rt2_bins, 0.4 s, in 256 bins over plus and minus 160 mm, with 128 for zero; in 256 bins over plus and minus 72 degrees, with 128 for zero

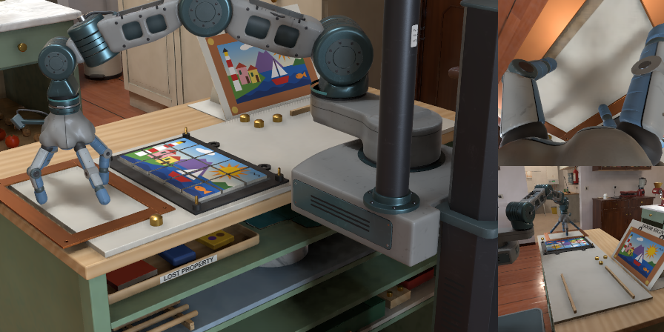R 540 417 838, 0 0 -100, 0 -100 0, 114, tips 0 -67 158, 124 0 138, 0 66 158, -124 0 138. Base. Camera -838 1086 1493, 72 -58 -38, -64 -77 -2

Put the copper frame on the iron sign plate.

0 128 127 122 128 128 128 63 128 128 128 128 128 128 128 128 128 128 128 128 128 128 128
